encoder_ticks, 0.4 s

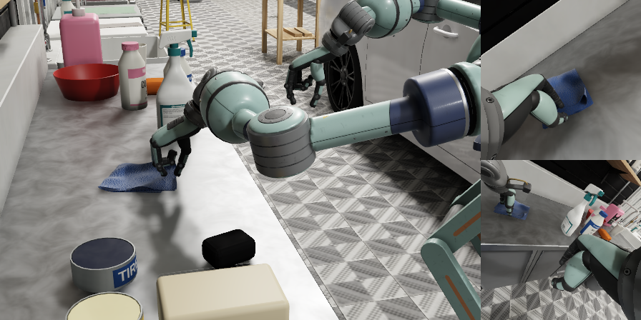R joints 99 35 -93 117 -119 75 -99, 528 -45 1025, 0 9 -100, 99 15 1, 19, tips 15 23 124, 15 71 125, 7 43 74, -10 40 66. L joints 73 38 -75 84 39 -83 86, 687 261 920, 7 -6 -100, -78 -62 -1, 4, tips 15 -33 124, 15 -62 125, 7 -44 71, -10 -40 65. Torso joints 393. Camera -75 1180 1419, 50 -78 -37, -85 -53 -1
3171,2445,988,3381,689,2897,920,19,15,23,124,15,71,125,7,43,74,-10,40,66,2881,2479,1199,3004,2489,1098,3022,4,15,-33,124,15,-62,125,7,-44,71,-10,-40,65,393

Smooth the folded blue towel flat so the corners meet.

3171,2446,989,3382,689,2897,920,19,15,22,124,14,71,125,6,43,73,-10,40,66,2889,2480,1205,3007,2495,1088,3016,7,15,-32,125,15,-64,126,6,-44,74,-10,-40,67,393
